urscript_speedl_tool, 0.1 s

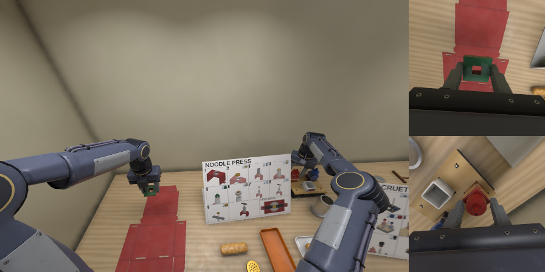R 501 638 528, -1 100 -1, -82 0 57, 47. L -225 544 358, 0 100 0, 100 0 10, 47. Base. Camera 743, 0 60 80, 100 0 0

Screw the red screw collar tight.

speedl(in_tool([0.000, 0.000, 0.000, 0.00, 0.00, 0.00]), a=5) # right
rq_move(239) # right
speedl(in_tool([0.000, 0.000, 0.000, 0.00, 0.00, 0.00]), a=5) # left
rq_move(168) # left
set_base([0.000, 0.000, 0.00])
